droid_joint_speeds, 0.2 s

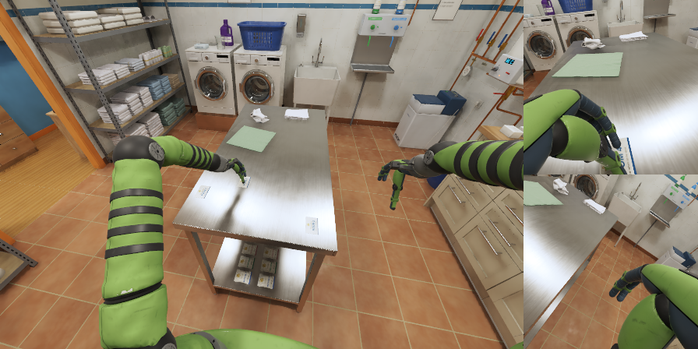R joints -26 12 -32 111 -20 21 6, 619 -318 237, 0 0 -100, 100 0 0, 118, tips 15 -28 141, 23 110 144, 6 110 144. L joints 10 48 -1 85 55 7 -53, 803 258 33, 10 -41 -91, -98 -17 -3, 25, tips 15 -21 147, 23 -61 143, 6 -61 143. Torso joints 529. Camera 57 16 750, 73 14 -66, 19 -98 0

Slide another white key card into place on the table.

[0.00, 0.00, 0.00, 0.00, 0.00, 0.00, 0.00, 0.00, 0.000, 0.000, 0.000, 0.000, 0.000, 0.000, 0.000, 0.000, 0.000, 0.01, 0.00, 0.02, 0.00, -0.01, -0.01, 0.00, 0.78, 0.000, 0.000, 0.000, 0.000, 0.000, 0.000, 0.000, 0.000, 0.000, 0.000]
